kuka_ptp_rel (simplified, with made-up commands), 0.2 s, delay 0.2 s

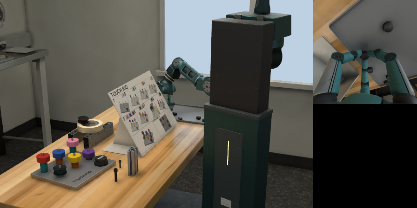R joints -75 52 56 35 -87 123, 176 579 44, 0 0 -100, 73 -69 0, 19, tips 0 -18 152, 14 8 151, -17 10 152. Torso joints 576. Base. Camera -1524 -781 780, 73 61 -31, 64 -77 -1

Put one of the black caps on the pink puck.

PTP_REL {A1 -0.38, A2 4.47, A3 -0.26, A4 -1.26, A5 -1.20, A6 4.04}
GRIP(3.9)
